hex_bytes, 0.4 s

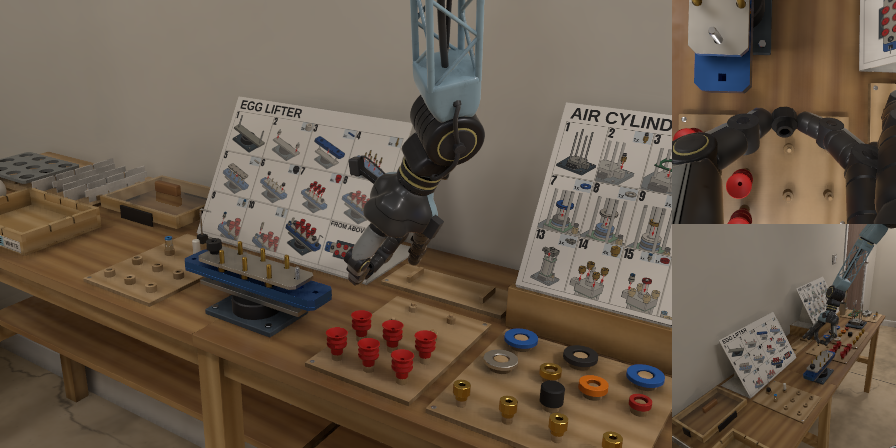R 46 495 1087, -36 88 31, 60 -3 80, 21, tips 0 -23 176, 30 103 173, 0 21 178, -30 100 175. Base. Camera 1381, 0 36 93, 100 1 0

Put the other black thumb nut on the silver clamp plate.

8D46EA7BF7F6AE7808F61800800800800800800800800800800800800800800800
